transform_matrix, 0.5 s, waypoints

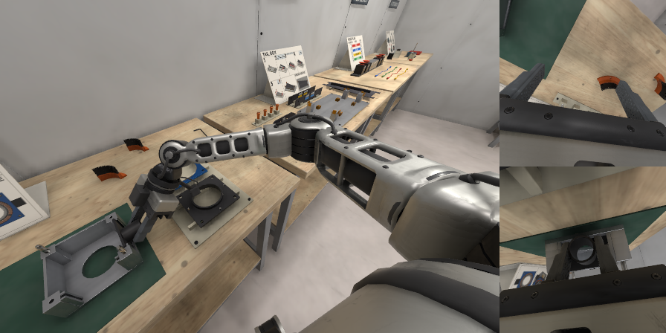R 403 127 32, -23 67 -70, -94 -34 -1, 35. L 267 447 181, 0 0 -100, -64 77 0, 110. Base. Head -25 42. Camera 116 -35 406, 68 -31 -67, -42 -91 0
right matrix: 0.243 -0.942 -0.231 0.403 -0.660 -0.335 0.672 0.127 -0.711 -0.011 -0.703 0.032; gripper: 0.035
left matrix: -0.766 -0.643 0.000 0.267 -0.643 0.766 0.002 0.447 -0.001 0.002 -1.000 0.181; gripper: 0.110
base: 0.000 0.000 0.000
head: -0.430 0.730

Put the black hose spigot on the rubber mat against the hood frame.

right matrix: 0.241 -0.943 -0.228 0.404 -0.661 -0.331 0.673 0.127 -0.710 -0.011 -0.704 0.029; gripper: 0.000
